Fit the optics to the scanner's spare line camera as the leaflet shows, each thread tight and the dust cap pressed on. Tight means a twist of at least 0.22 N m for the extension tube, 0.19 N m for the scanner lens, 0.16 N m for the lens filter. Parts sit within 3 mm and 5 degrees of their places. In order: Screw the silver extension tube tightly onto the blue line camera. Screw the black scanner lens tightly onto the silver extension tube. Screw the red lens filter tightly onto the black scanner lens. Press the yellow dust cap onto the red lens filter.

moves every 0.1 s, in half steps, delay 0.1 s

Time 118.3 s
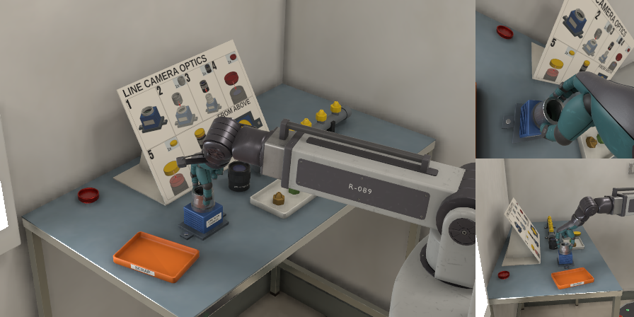C531 R474748631499600500474500597043t515516622i524574623m507574623r492529565l484531557e509699595

R499502498499536498500
R499502498499536498500
R500502500500536500500
R500502500500536500500
R500502500498536499500
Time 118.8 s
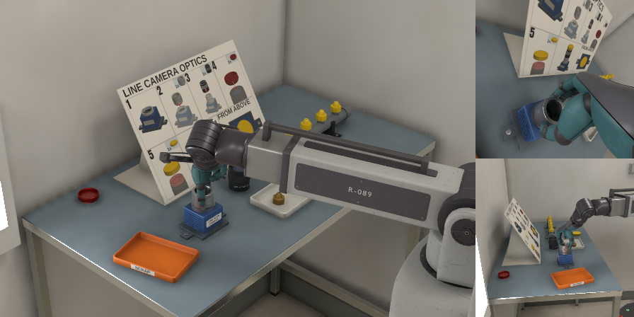C531 R474748631499600501509499600043t516516622i524574623m507574623r492529565l484531557e500699594

R498502501498536499500
R498502501499536498500
R500502500499536498500
R500502500499538498500
R498502501498538499500
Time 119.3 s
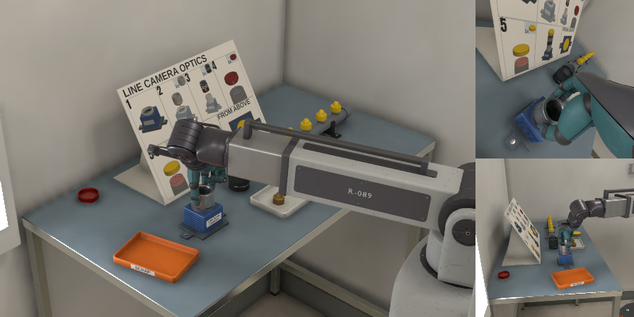C531 R475748631499600501542500591043t516516622i524574623m507574623r492529565l484531557e491699595

R498502501498536499500
R498502501500536500500
R498502501500532500500
R498502501498526499500m499488496
R498502501498522499500
